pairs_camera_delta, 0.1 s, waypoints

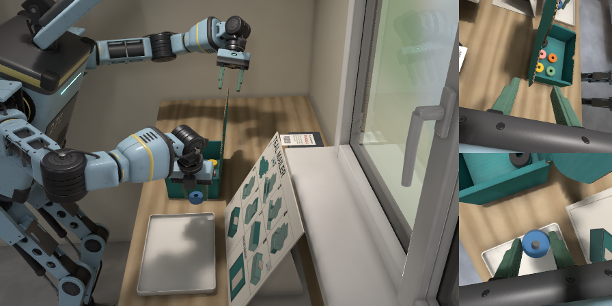R -95 119 1355, 6 70 71, 99 5 -14, 42. L 0 -226 1625, -14 98 -13, -99 -14 -2, 50. Base. Camera 876, -2 -86 -51

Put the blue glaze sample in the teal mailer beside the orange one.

R: position x=-7 y=-12 z=+4 rotation rx=+0.3 ry=+6.3 rz=+4.0 grip=-9 | L: position x=+0 y=+0 z=-1 rotation rx=+0.1 ry=-0.3 rz=+0.3 | base forward=+0 left=+0 turn_left=+0.0
